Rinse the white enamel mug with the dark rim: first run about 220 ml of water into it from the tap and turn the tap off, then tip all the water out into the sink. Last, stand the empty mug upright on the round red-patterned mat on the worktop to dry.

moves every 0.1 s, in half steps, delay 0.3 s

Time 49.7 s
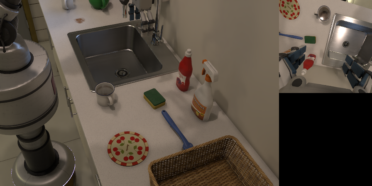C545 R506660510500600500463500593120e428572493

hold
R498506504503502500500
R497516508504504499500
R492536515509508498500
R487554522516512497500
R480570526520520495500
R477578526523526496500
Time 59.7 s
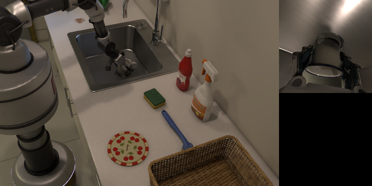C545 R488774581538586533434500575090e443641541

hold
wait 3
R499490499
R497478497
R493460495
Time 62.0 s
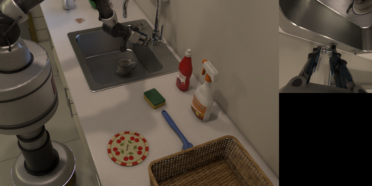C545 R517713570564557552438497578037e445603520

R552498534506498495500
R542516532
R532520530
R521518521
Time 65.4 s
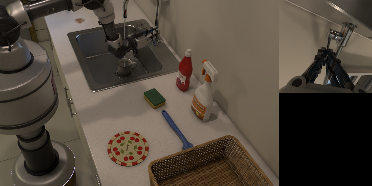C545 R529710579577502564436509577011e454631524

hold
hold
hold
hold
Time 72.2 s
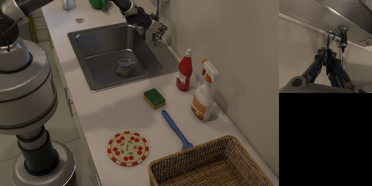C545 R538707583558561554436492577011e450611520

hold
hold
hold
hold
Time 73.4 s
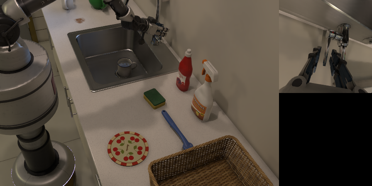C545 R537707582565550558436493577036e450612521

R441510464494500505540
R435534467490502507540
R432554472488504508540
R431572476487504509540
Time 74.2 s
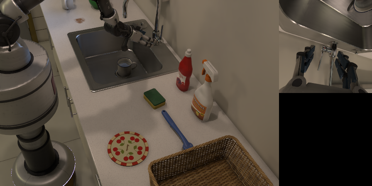C545 R515716570562559551439497579081e446603520

R435582520487496512500
R436582533488494513500
R440580538488494513500
R447568537491494511500
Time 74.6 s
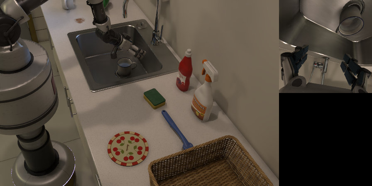C545 R501734569557569545438500579114e445609526

R457556530492494509500
R470540521495494507500
R482524513498496504500
R490510507
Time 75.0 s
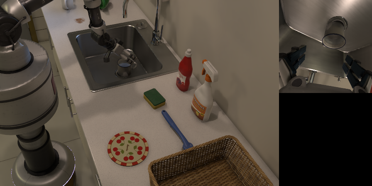C545 R491747576550576542436501577120e443619536

R497502503
R500500500
hold
hold
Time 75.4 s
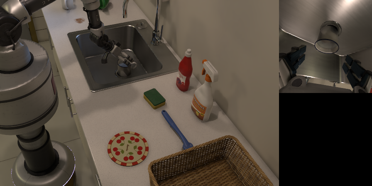C545 R486753579546579541434500575120e441623539

R501506501
R503514503
R504530504501500499500
R505542503503500497500
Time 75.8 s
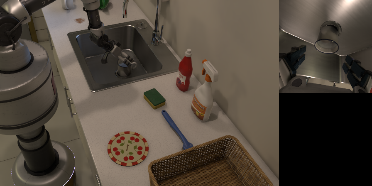C545 R486753579546579541434500575120e441623539

R508554506503500495500
R509560508503500495486
R508558509504500496500
R508550506504500496500
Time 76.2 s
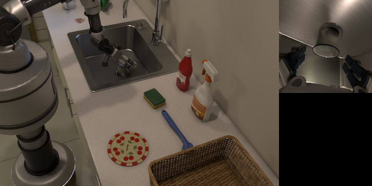C545 R487760580547578542434500575120e442629540

R505534503
R501522501501500499500
R501508501
hold
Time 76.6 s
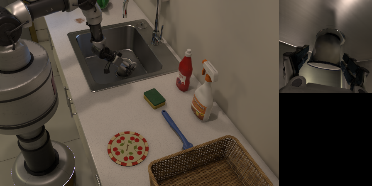C545 R489772581549575544434500575106e443642541

hold
R500500500500500500460
R499500501500500500460
R500500500500500500460
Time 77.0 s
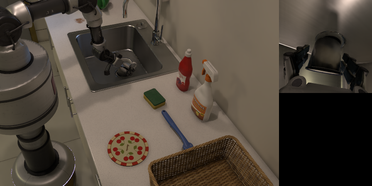C545 R489773582550574545434500575106e443645541

R500500500
hold
hold
hold
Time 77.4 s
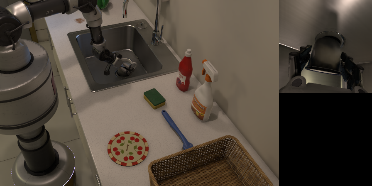C545 R489773582550574545434500575091e443645541

hold
R500498500
R500482500
R500462500
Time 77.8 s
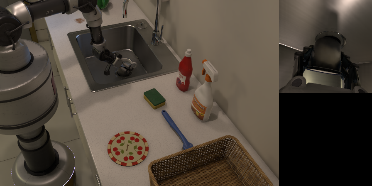C545 R489773582550574545434500575082e443645541

R501442501
R500440500
R500460500
R500482500
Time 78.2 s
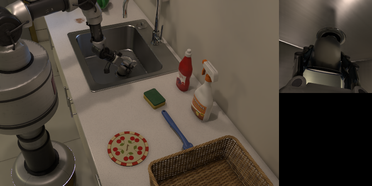C545 R489769581550575544434500575082e443642541

hold
hold
R500498500
hold
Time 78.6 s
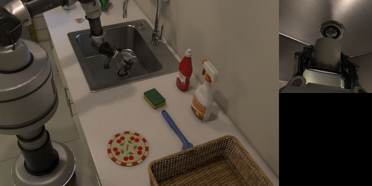C545 R489762581550575544434500575082e443634540

hold
hold
R499494499497498500500
R499490499493494498500
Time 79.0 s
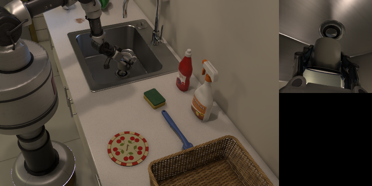C545 R489762582550574544434500575082e443634540

R499480499487488498500
R499472496482482498500
R500466494476476497500
R500464494475472496500
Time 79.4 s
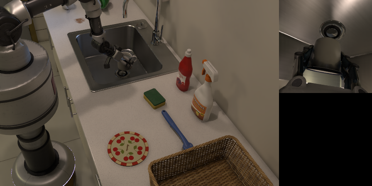C545 R489761581549576543431503573082e443633540

R500464497475470496500
R499466496476470494500
R499466496478468493500
R499468496478468493500
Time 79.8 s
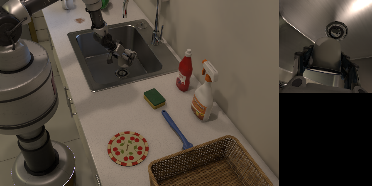C545 R489755580544581539420515558082e442625539

R500468497479466492500
R500470497481466490500
R500472494481466488500
R500476494484466488500
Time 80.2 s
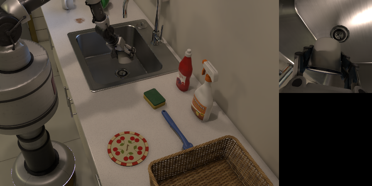C545 R489748580539585534410527535082e441618538

R500478497485466486500
R499484496485466486500
R500486497484466485500
R500488497485466484500
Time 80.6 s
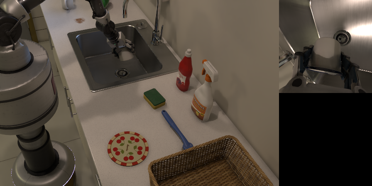C545 R489743579538586533408538508082e440613536

R500490497487468482500
R499490496487468482500
R500490497488468481500
R503488497490468480500
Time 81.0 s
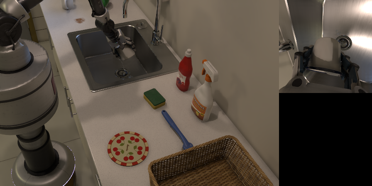C545 R489741578539586534414547481082e439610536

R502490496490470480500
R502488496490470477500
R499488496491470475500
R499488496493472474500
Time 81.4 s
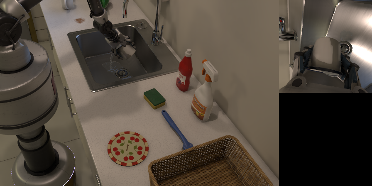C545 R489739578543583536428556459082e439609535

R502486496493474471500
R502486496495476470500
R502486496496476469500
R502488496498478467500
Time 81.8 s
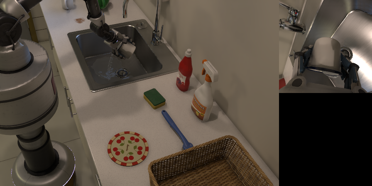C545 R489737577549576541449564442082e439609535

R502486496498480464500
R502486496499482463500
R503484497502486463500
R502486496502488463500
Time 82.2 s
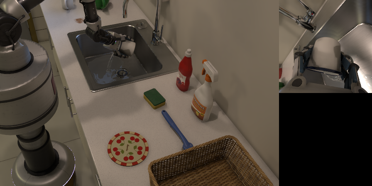C545 R490734576558565548476571434082e440611535

R502484496502490460500
R502484496502490460500
R500484494504492462500
R502484496505494463500
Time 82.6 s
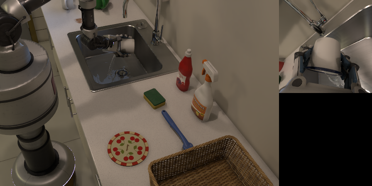C545 R490731576568548555502574433082e442617536

R502486496506494465500
R502488496505496469500
R502490496503498476500
R501492499502500485500
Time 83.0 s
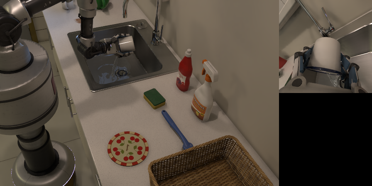C545 R491728575575527560525572436082e444627537

hold
hold
hold
hold
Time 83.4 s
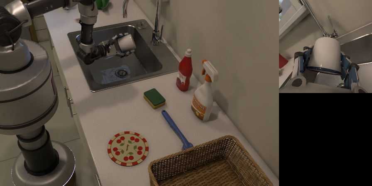C545 R491726574577514562537569438082e445634538

hold
R500502500500500503500
R499504501500500508500
R499508501498500518500
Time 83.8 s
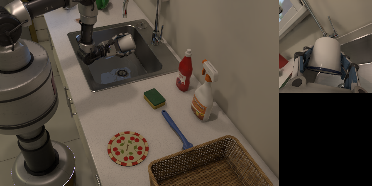C545 R491726574577514562537569438082e445635538

R498512504496502525500
R500516503495504531500
R498518504495506537500
R498518504496506538500
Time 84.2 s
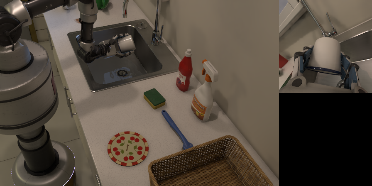C545 R491727574576521561531571437082e445632537

R497518505496508538500
R497518503496510538500
R498516504498512537500
R498516504498514537500
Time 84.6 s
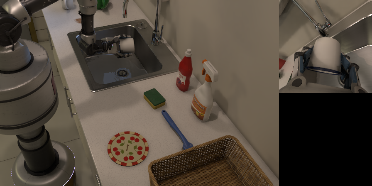C545 R491731575570541558510575434082e443623537

R496516504499516535500
R496516504501516534500
R498516504502518533500
R500514503502520533500
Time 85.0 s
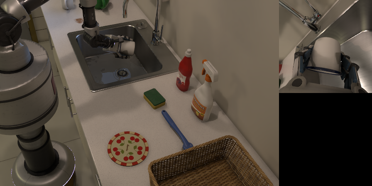C545 R490735576562560551484573433082e441616536

R500512503504524531500
R497512503504524529500
R497512503506526527500
R498512504507528526500
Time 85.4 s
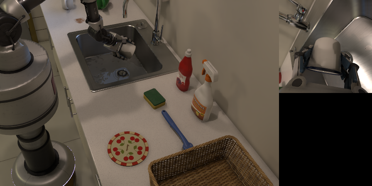C545 R490738577554572545461568438082e440612535

R499512501509528525500
R499510501509528522500
R499510501510530520500
R498510504512532519500
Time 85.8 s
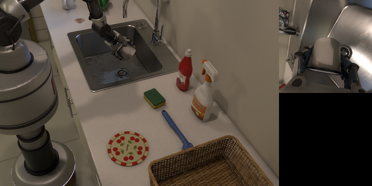C545 R489741578545581537435559452082e439611536

R498510504512532519500
R500510503513532518500
R499510501513532518500
R499510501513534515500
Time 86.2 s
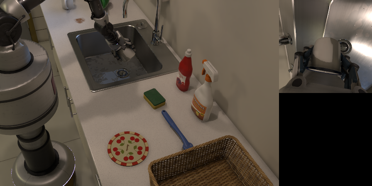C545 R489743578541585534418551472082e440612536

R500510503513534515500
R500514503515532514500
R500516503516532512500
R500520503518534511500
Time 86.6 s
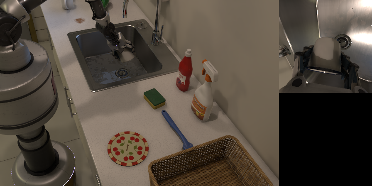C545 R489746579538586533409541497082e440614537

R497524503516534509500
R500526503518532508500
R500526503519532510500
R500528503521530508500
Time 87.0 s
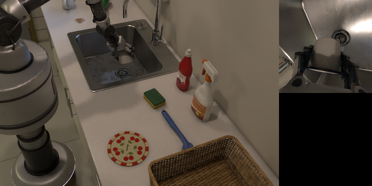C545 R489750579539586534408532524082e441617537

R499530501522530507500
R498532504524530506500
R498534504524530506500
R498540504524528506500
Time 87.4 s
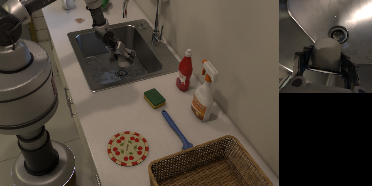C545 R489755580541584536414522546082e442623539

R500544503524526503500
R500546503521520503500
R499544501517514501500
R500536500510508499500
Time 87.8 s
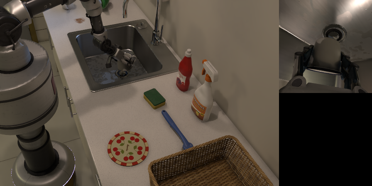C545 R489763581546579541427508567082e443632540

R500528500504504499500
R501518501
R500512500
hold
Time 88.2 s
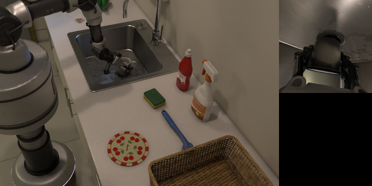C545 R489772581550574545433500574082e443643541

hold
R499506499500500500524
hold
hold
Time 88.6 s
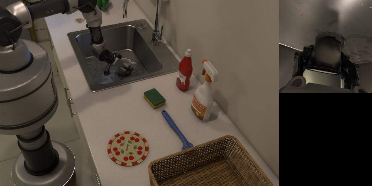C545 R489773581550574545433500575082e443645541

R500498500
hold
hold
hold
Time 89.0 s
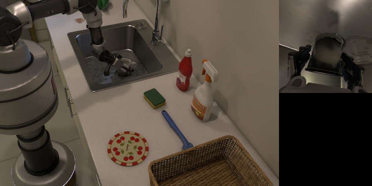C545 R489774581550574545434500575101e443646541

hold
R499492499
R496480496
R492460491
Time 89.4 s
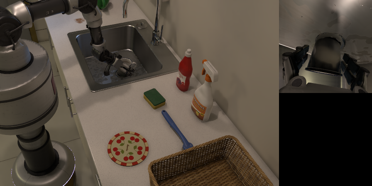C545 R489774581550574545433500575108e443646541

R489442488500502500460
R497426484501502499460
R507416478500502497460
R526410472502504496460
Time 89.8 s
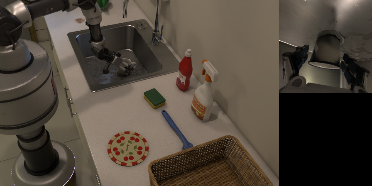C545 R487768580550574545434500575108e443641541

R541406468506506495460
R556408463507508493460
R563408462506508492461
R567406470508506491500
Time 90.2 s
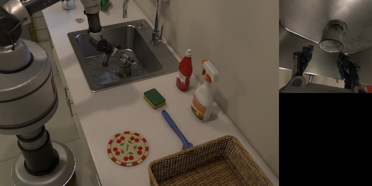C545 R490751575553573544435500576080e443625537

R568408480510504491500
R570408494512502489500
R570410507513500488500
R571410517516496485500
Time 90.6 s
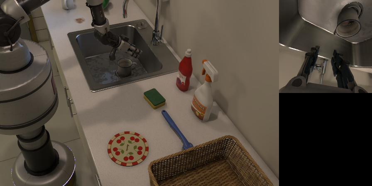C545 R501734569558568545439500579048e445611528

R572414521516496485500
R571428525515496487500
R565446531515496489500
R558474532510498493500
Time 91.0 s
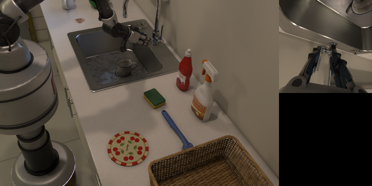C545 R517713570563556553438497578037e446603520

R552498534506500495500
R541514533
R532520530
R521518521
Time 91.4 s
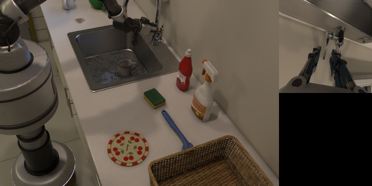C545 R530704576566548558436494577037e447604518

R513512512
R505506506
hold
hold
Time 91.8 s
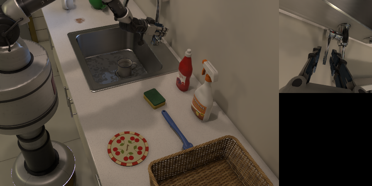C545 R537707582566547559436494577037e450611520

hold
R500500500500500500463
hold
hold
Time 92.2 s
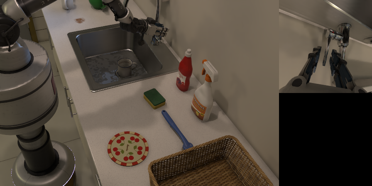C545 R537707582566547559436495577037e450612521

hold
hold
hold
hold
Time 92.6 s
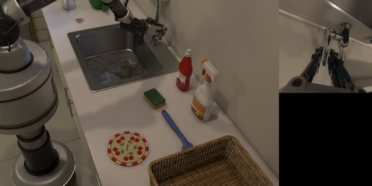C545 R537707582566547559436495577023e450612521

hold
hold
hold
R493502498505500490500
